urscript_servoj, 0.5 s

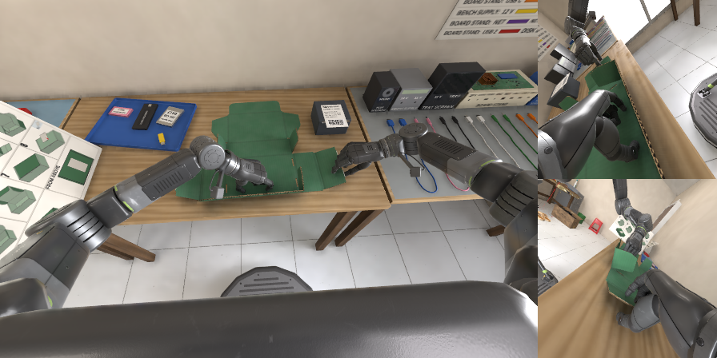R joints 52 51 -75 60 144 -71 -109, 443 -266 805, 0 42 -91, 0 91 42, 21, tips 15 22 124, 15 72 125, 7 44 74, -10 40 66, -21 39 59. L joints 43 29 -64 94 71 -59 -38, 400 19 793, 2 -1 -100, -6 100 -1, 41, tips 14 -9 119, 15 -87 121, 6 -43 74, -10 -40 66, -21 -39 59. Torso joints 328. Base. Head -3 58. Camera 66 -4 1405, 52 -3 -85, -6 -100 0
servoj([0.9037, 0.8930, -1.3062, 1.0552, 2.5089, -1.2368, -1.9110]) # right
rq_move(200) # right
set_thumb([0.015, 0.022, 0.124]) # right
set_index([0.015, 0.072, 0.125]) # right
set_middle([0.007, 0.044, 0.074]) # right
set_ring([-0.010, 0.040, 0.066]) # right
set_little([-0.021, 0.039, 0.059]) # right
servoj([0.7575, 0.5035, -1.1242, 1.6363, 1.2340, -1.0299, -0.6575]) # left
rq_move(146) # left
set_thumb([0.014, -0.009, 0.119]) # left
set_index([0.015, -0.087, 0.121]) # left
set_middle([0.006, -0.043, 0.074]) # left
set_ring([-0.010, -0.040, 0.066]) # left
set_little([-0.021, -0.039, 0.059]) # left
set_torso([0.328])
set_base([0.000, 0.000, 0.0000])
set_head([-0.0607, 1.0068])

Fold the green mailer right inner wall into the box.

servoj([0.9021, 0.8902, -1.3068, 1.0920, 2.4986, -1.2027, -1.8868]) # right
rq_move(197) # right
set_thumb([0.015, 0.022, 0.125]) # right
servoj([0.7496, 0.4888, -1.1435, 1.6039, 1.2222, -1.0311, -0.6688]) # left
rq_move(129) # left
set_thumb([0.012, -0.009, 0.120]) # left
set_index([0.016, -0.098, 0.123]) # left
set_middle([0.006, -0.044, 0.074]) # left
set_little([-0.021, -0.039, 0.060]) # left
set_base([0.000, 0.000, 0.0003])
